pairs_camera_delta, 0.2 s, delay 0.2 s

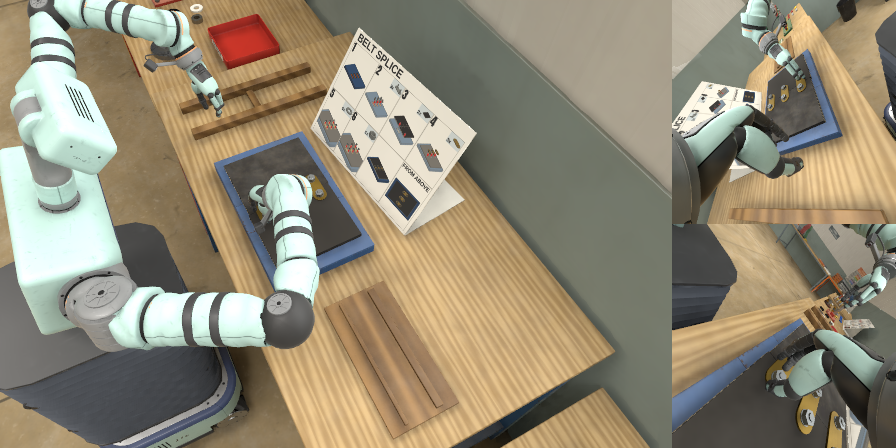R -169 -23 1187, -3 53 85, -64 -66 40, 29, tips 13 21 105, 18 68 108, 3 58 105. L -303 -280 1251, 0 56 83, -78 -51 35, 17, tips 13 -19 104, 13 -61 105, 5 -36 62. Base. Camera 1887, 0 -55 -83

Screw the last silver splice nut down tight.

R: position x=+1 y=-1 z=+1 grip=-1 thumb thumb_x=+0 thumb_y=+0 thumb_z=+0 index index_x=+0 index_y=-3 index_z=-1 middle middle_x=+0 middle_y=+0 middle_z=+0 | L: grip=-1 thumb thumb_x=+0 thumb_y=+0 thumb_z=+0 index index_x=+0 index_y=+0 index_z=+0 middle middle_x=+0 middle_y=+0 middle_z=+0
